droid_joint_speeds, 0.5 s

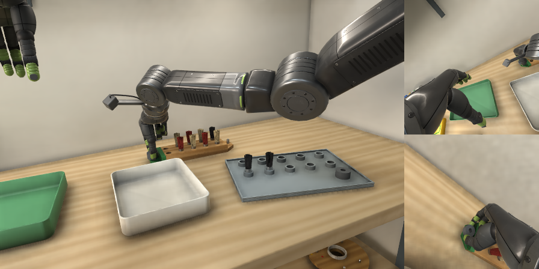R joints 52 3 -34 48 -1 -69 53, 667 -158 29, 0 0 -100, 90 -44 0, 14, tips 15 26 124, 15 64 125, 7 45 63, -10 43 56, -22 41 51. L joints 95 33 -84 89 68 -72 46, 580 110 288, 0 0 -100, -98 21 0, 96, tips 15 12 123, 21 -106 124, 4 -106 125, -13 -107 122, -28 -104 102. Torso joints 381. Camera 62 254 322, 66 -67 -33, -73 -68 -7

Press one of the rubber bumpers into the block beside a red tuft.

[0.01, -0.01, 0.00, -0.05, 0.00, 0.03, 0.00, 1.00, 0.000, 0.000, 0.000, 0.000, 0.000, 0.000, 0.000, 0.000, 0.000, 0.000, 0.000, 0.000, 0.000, 0.000, 0.000, 0.00, -0.01, 0.00, -0.01, 0.00, 0.00, -0.01, 0.00, 0.000, 0.000, 0.000, 0.000, 0.000, 0.000, 0.000, 0.000, 0.000, 0.000, 0.000, 0.000, 0.000, 0.000, 0.000, 0.000]
